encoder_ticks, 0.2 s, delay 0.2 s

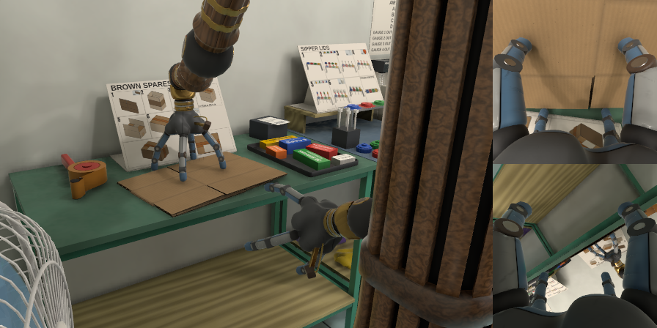R joints -35 -24 -32 88 -83 -63 94, 311 39 791, 88 0 -47, 47 13 87, 195, tips 0 -110 179, 110 0 179, 0 109 179, -110 0 179. L joints -4 39 -21 44 15 -84 -16, 761 85 830, -6 -1 -100, -83 56 4, 195, tips 0 110 179, 110 0 179, 0 -110 179, -110 0 179. Torso joints 563. Base. Camera -430 645 1296, 79 -52 -33, -54 -84 1
1655,1772,1681,3050,1108,1336,3120,195,0,-110,179,110,0,179,0,109,179,-110,0,179,2004,2493,1813,2544,2215,1091,1863,195,0,110,179,110,0,179,0,-110,179,-110,0,179,563,0,0,2048

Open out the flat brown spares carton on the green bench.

1647,1788,1704,2934,1080,1370,3312,195,0,-110,179,109,0,179,0,109,179,-109,0,179,2028,2399,1797,2704,2195,1022,1853,195,0,110,179,110,0,179,0,-110,179,-110,0,179,563,0,0,2048
